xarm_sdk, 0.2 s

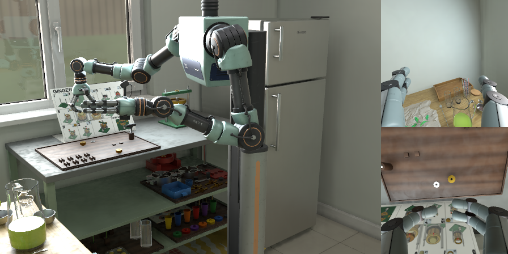R 511 -600 170, -1 -1 -100, 95 31 -1, 24, tips 0 -21 130, 12 20 131, -12 20 131. L 548 249 373, 100 -2 8, -1 -98 -18, 126, tips 0 75 145, 12 -74 147, -12 -74 147. Base. Camera 637 1583 650, -29 -92 -26, -95 30 -1
right.set_servo_cartesian([510.6, -599.9, 170.0, -179.2, 0.5, 108.1])
right.set_gripper_position(164)
right.move_thumb(0.0, -21.2, 129.5)
right.move_index(11.5, 20.4, 131.1)
right.move_middle(-11.5, 20.2, 130.5)
left.set_servo_cartesian([548.3, 249.4, 373.5, -64.4, -78.7, -116.6])
left.set_gripper_position(850)
left.move_thumb(0.0, 75.1, 145.4)
left.move_index(11.5, -74.1, 146.5)
left.move_middle(-11.5, -74.1, 146.5)
base.move(0.0, 0.0, 0.0)

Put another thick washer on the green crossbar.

right.set_servo_cartesian([492.7, -599.1, 109.4, -179.6, 0.3, 93.6])
right.set_gripper_position(163)
right.move_index(11.5, 20.1, 131.0)
right.move_middle(-11.5, 20.1, 130.6)
left.set_servo_cartesian([548.3, 249.4, 373.5, -64.4, -78.6, -116.6])
base.move(-0.3, 0.1, 0.0)
